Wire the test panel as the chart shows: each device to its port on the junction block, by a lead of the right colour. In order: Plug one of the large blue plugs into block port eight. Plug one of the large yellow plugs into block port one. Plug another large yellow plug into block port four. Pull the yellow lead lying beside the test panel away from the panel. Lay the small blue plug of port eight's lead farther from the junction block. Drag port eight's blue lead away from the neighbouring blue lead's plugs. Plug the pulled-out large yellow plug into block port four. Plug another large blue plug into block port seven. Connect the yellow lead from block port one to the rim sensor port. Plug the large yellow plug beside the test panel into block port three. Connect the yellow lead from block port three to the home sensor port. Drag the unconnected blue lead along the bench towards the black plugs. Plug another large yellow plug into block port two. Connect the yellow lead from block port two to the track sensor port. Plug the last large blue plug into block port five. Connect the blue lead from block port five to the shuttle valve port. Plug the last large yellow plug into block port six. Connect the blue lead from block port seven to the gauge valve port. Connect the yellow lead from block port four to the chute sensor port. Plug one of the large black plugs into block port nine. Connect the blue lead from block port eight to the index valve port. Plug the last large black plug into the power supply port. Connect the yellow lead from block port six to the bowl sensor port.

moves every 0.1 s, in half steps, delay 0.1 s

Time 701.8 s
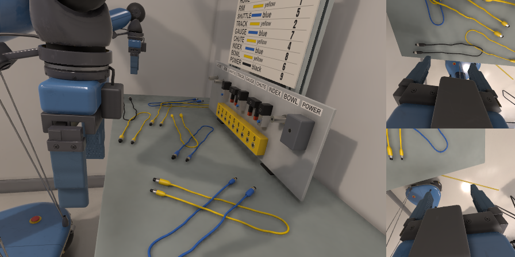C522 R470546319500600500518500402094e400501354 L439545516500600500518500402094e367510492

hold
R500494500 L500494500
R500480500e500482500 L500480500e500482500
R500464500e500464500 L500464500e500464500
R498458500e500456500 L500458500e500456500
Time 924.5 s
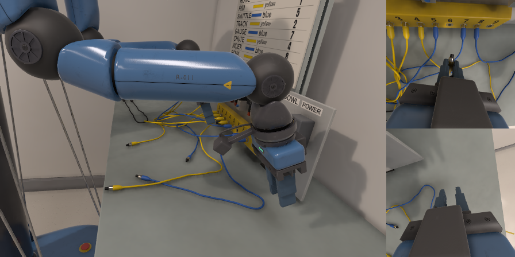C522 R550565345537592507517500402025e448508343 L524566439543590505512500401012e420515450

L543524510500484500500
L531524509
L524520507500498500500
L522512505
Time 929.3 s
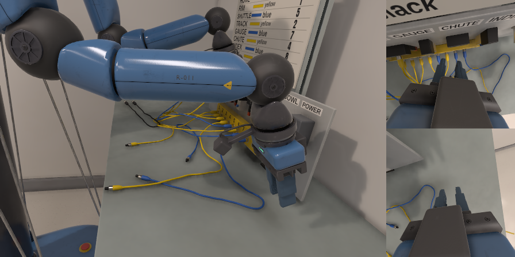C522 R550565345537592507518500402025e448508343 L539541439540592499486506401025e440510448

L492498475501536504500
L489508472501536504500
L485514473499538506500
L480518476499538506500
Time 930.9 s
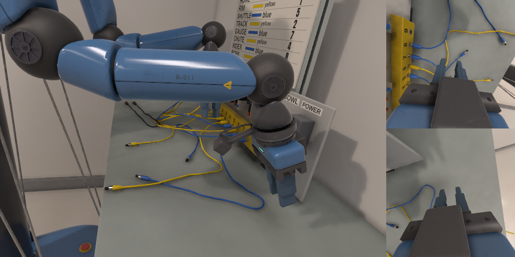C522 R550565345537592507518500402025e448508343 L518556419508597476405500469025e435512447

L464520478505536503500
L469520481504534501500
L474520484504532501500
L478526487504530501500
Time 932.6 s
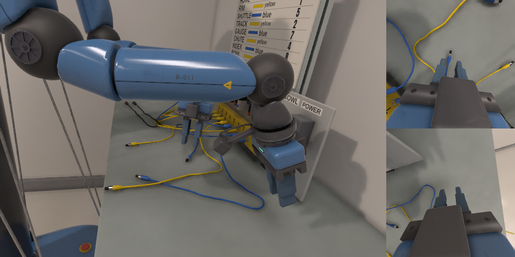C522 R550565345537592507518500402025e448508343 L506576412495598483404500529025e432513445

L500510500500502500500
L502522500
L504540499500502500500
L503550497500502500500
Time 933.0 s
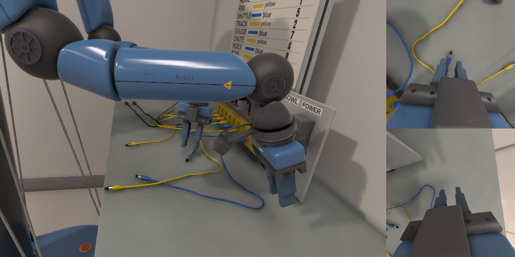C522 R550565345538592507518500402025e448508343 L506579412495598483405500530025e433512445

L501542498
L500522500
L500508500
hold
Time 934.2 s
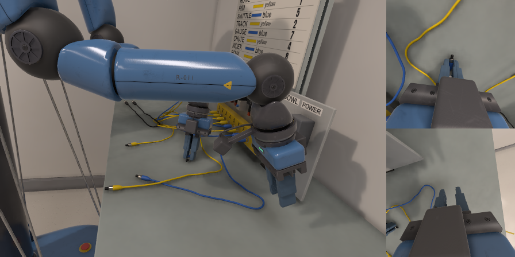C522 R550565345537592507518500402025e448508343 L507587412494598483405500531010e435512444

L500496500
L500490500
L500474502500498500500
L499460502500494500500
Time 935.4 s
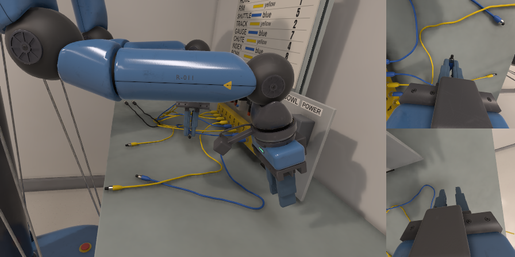C522 R550565345537592507518500402025e448508343 L505568415502598482401500489010e427514447

L500470516500462500500
L505472521500462502500
L510474524500464502500
L512476526500464500500
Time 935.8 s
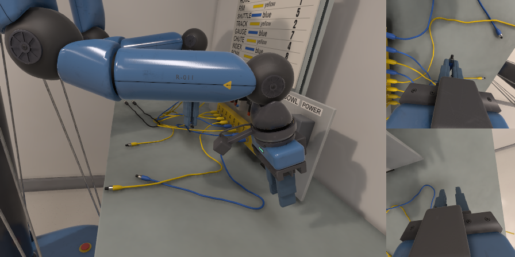C522 R550565345538592507518500402025e448508343 L505561419507598484408500460010e424515448

L512476526500462500500
L512476526500462500500
L512476526500464500500
L512476526500464500500
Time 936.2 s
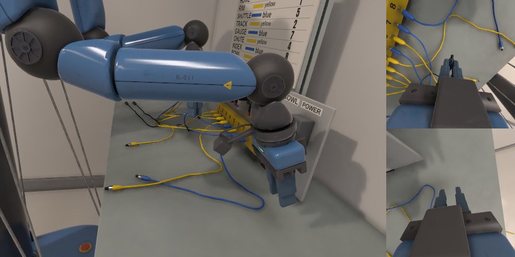C522 R550565345537592507518500402025e448508343 L508556424511598486423500436010e424515449

L513474528500462500500
L513476528500462500500
L513476528500462500500
L513476528500462500500
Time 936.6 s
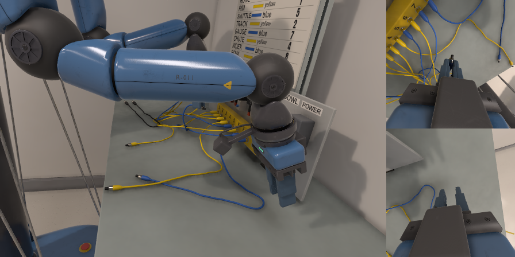C522 R550565345537592507518500402025e448508343 L510551431515598490445499417010e425514449

L515478527502464500500
L519480528502464500500
L527486529500462500500
L533490529500462500500
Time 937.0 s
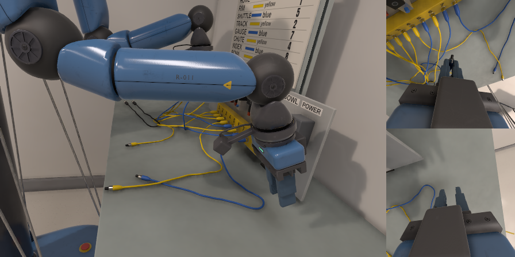C522 R550565345538592507518500402025e448508343 L515546438517598495474500403010e429514449

L536492531500462500500
L536492531500462498500
L536492531501464498500
L536492531502464500500
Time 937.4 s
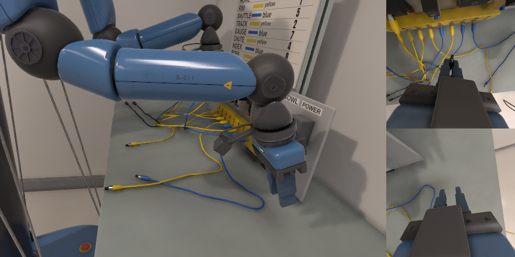C522 R550565345537592507518500402025e448508343 L522545444519598500500500400010e434512450

L535496529500466500500
L536496524500470500500
L536500520500480500500
L532504515500490500500
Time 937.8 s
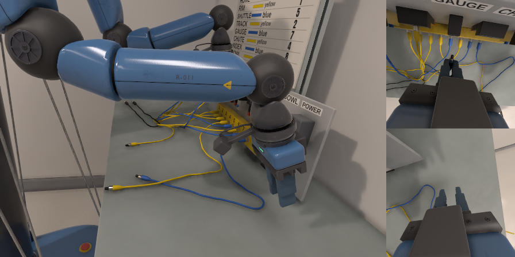C522 R550565345537592507518500402025e448508343 L531544450518598504525500403010e444509450

L527504510
L524502507
L519500504
L517498504
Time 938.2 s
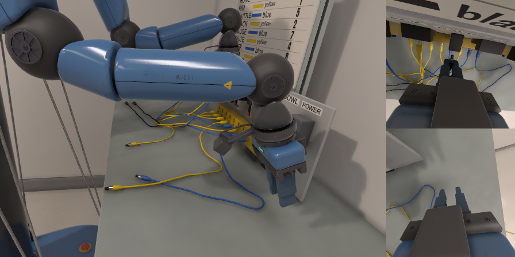C522 R550565345537592507518500402025e448508343 L536545452517598505526500403010e448507451

L515498505
L513498503
L509498502
L507498503
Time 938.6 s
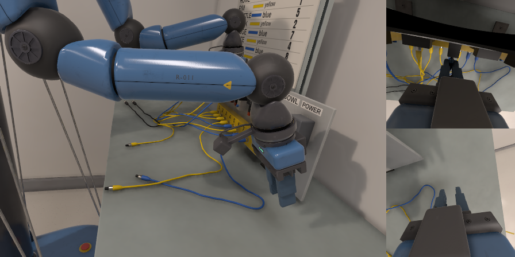C522 R550565345538592507518500402025e448508343 L539545453517598505526500403010e451506451

hold
hold
L511500502
L515500503
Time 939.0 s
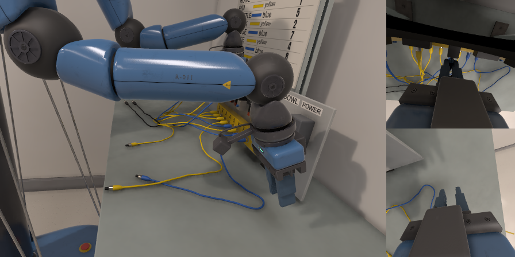C522 R550565345538592507518500402025e448508343 L539545453517598504526500403010e451505451

L519500504
L522500505501500496500
L517500504
L509500502
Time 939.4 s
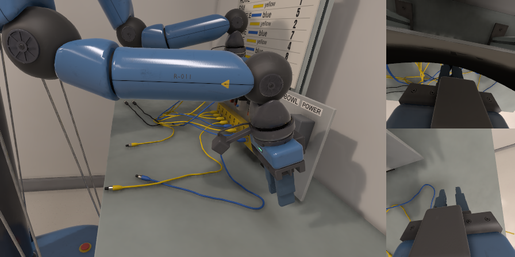C522 R550564345538592507518500402025e448508343 L540545453517598505526500403010e453505451

L500500500
L496500499
hold
hold
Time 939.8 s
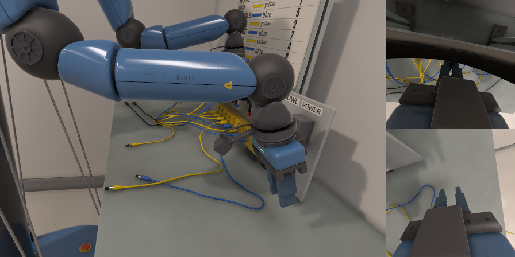C522 R551565345537593507518500402025e449508343 L540545453518598505526500403010e452505451

hold
hold
L496498499499500502513
hold
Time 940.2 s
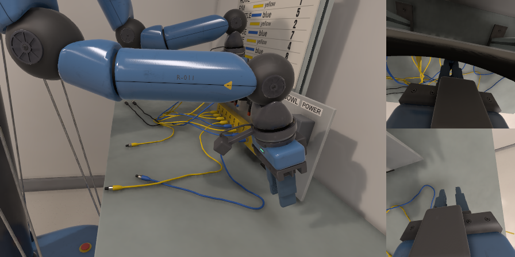C522 R550565345537592507518500402025e448508343 L540545453519598505526500403010e451505451

L496498499500500500500
hold
hold
R501498496 L498496500
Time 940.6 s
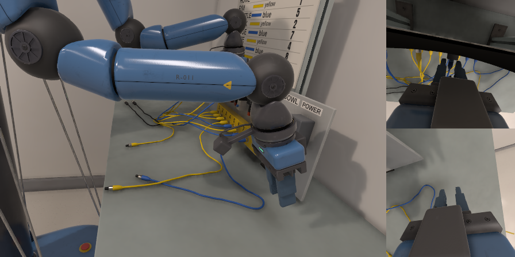C522 R550565345538592507518500402025e448508343 L540545453518598505526500403023e451506451

R506498488 L498490499
R513498466502500501500 L491476496500502500500
R518498445502502501500 L481464490500506500500
R516498435500506500500 L473468480500514502500
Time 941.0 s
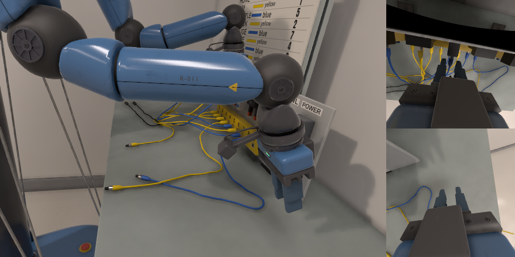C522 R552564339537593508517501402025e450507342 L538541452519598505525500403023e451506451

R512500436498510499500 L469478472502522501500
R508500455498508499500 L468488466502530500500
R503500477 L465498463502536501500
R501500494500502500500 L466502461502538501500
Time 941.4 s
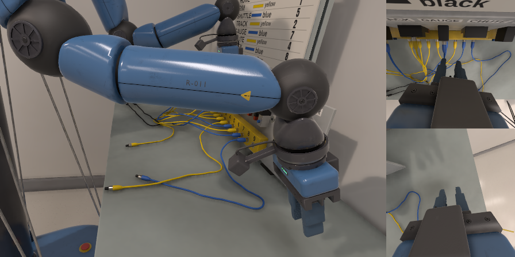C522 R555565328538593505512500401025e454505338 L532537446519598502506501400023e447508450

L466502461500538502500
L466500461500536500500
L466502461502536500500
L466502461502536500500
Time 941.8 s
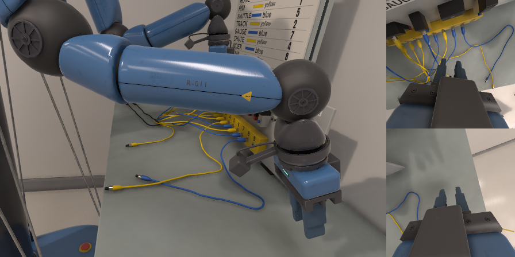C522 R555565328538593505511500401025e454505337 L524537437519598498478503403023e441510448

L464500461502538500500
L464500461502538500500
L467502463502536500500
L469502462500536500500
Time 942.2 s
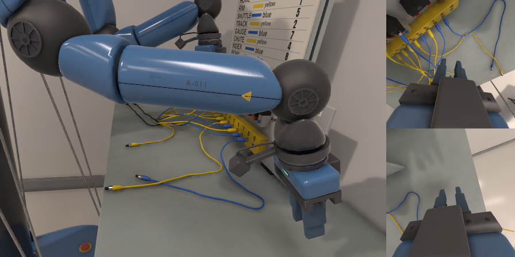C522 R555565328538593505511500401025e454505337 L517538428518598495451505413023e435512446

L469502462500536500500
L467500463501538498500
L467502463501538498500
L469500462500536498500
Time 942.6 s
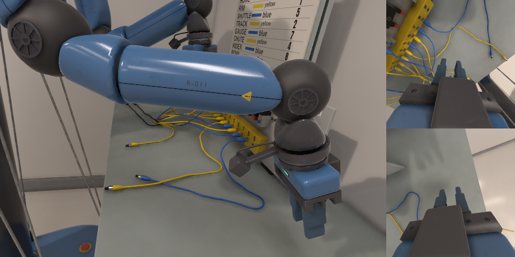C522 R555565328538593505511500401025e454505337 L509538419517598491426507433023e429513446

L469502464500536500500
L470502466500536500500
L469502464500538498500
L469502464498538499500
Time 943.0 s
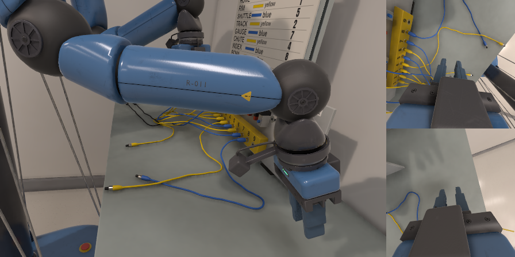C522 R555565328538593505511500401025e454505337 L503539412515598487412507453023e427514445

L470502466498536499500
L470504468500536498500
L470506468500538500500
L472508468498536500500
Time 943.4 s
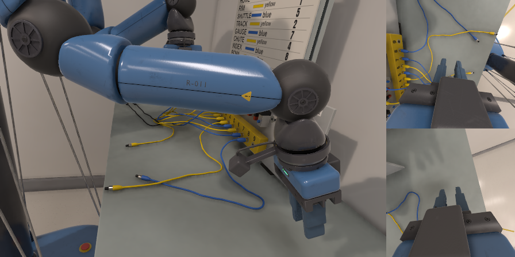C522 R555565328538593505511500401025e454505337 L496540403511598482402508483023e423515445

L472510469498536500500
L473512471500538500500
L473514471500538502500
L472518469500536502500
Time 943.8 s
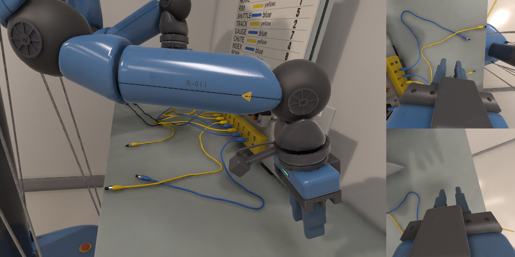C522 R555565328538593505511500401025e454505337 L491542397506598480401508508023e422515445

L472522469500536502500
L473526473500536502500
L475528473500536502500
L475528473502538501500
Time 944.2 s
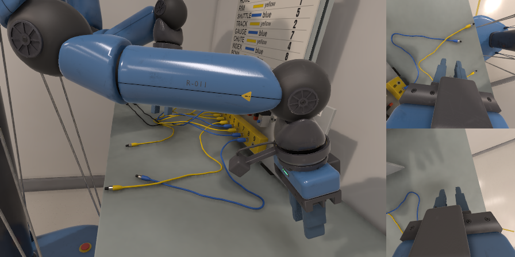C522 R555565328538593505511500401025e454505337 L485547391499598480407506535023e422515444

L473528471502538501500
L472530469500536502500
L472530469500536502500
L472530469502538501500
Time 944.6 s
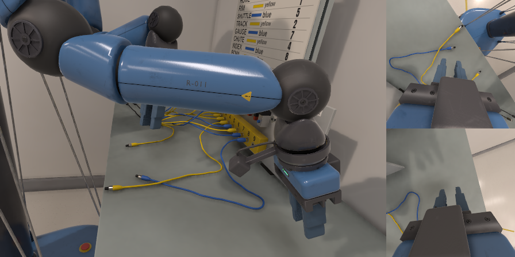C522 R555565328538593505511500401025e454505337 L479554384492598482420504560023e422514442

L475530471502536500500
L475528471502534500500
L473528471502534501500
L475526473502534501500
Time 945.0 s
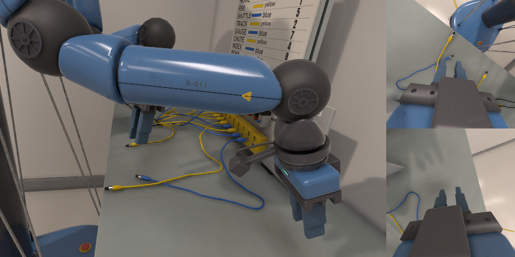C522 R555565328538593505511500401025e454505337 L473562377487598488443502582023e423514438

L477526472500532500500
L478526474500530500500
L478528476502528500500
L480530478502524500500
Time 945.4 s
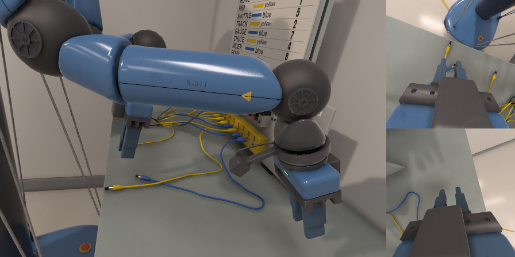C522 R555565328538593505511500401025e454505337 L468567371484598492461501592023e424513436

L485530481500520500500
L489528488500514500500
L492524494500508500500
L497518497500504500500
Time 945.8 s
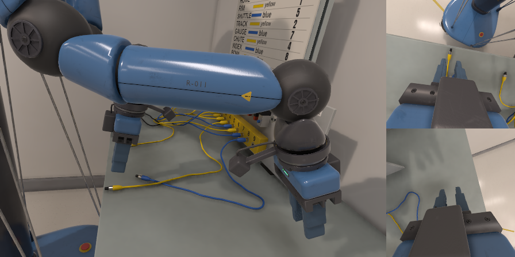C522 R555565328538593505511500401025e454505337 L465574368483599495474500597023e425513433

L500510498500502500500
L500504500
L500502500
hold
